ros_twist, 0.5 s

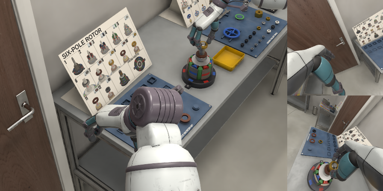R 685 -432 194, 0 0 -100, 54 84 0, 34, tips 21 29 153, 34 84 155, 8 84 155. L 586 357 437, 0 0 -100, -100 0 0, 119, tips 21 14 152, 30 -130 154, 6 -130 154. Camera 219 851 1242, 36 -60 -72, -86 -51 0

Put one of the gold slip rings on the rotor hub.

right_twist: {linear: {x: 0.000, y: 0.000, z: -0.070}, angular: {x: 0.00, y: 0.00, z: 0.00}}
right_gripper: {position: 0.036}
right_thumb: {thumb_x: -0.002, thumb_y: -0.024, thumb_z: 0.004}
right_index: {index_x: 0.002, index_y: 0.014, index_z: 0.002}
right_middle: {middle_x: -0.001, middle_y: 0.012, middle_z: 0.003}
left_twist: {linear: {x: 0.000, y: 0.000, z: 0.000}, angular: {x: 0.00, y: 0.00, z: 0.00}}
left_gripper: {position: 0.119}
left_thumb: {thumb_x: 0.000, thumb_y: 0.000, thumb_z: 0.000}
left_index: {index_x: 0.000, index_y: 0.000, index_z: 0.000}
left_middle: {middle_x: 0.000, middle_y: 0.000, middle_z: 0.000}
